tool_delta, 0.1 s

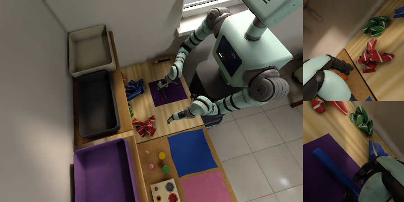R 20 931 495, 0 100 0, -96 0 -27, 4, tips 15 26 90, 16 49 91, 5 37 54. L 95 772 216, 0 100 0, 97 0 26, 81, tips 13 10 103, 18 -89 104, 3 -90 105. Base. Camera 955, -6 92 40, 100 7 0

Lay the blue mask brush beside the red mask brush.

R500501503500500500496t501504499i501496498m500500500 L500500500 B500500500
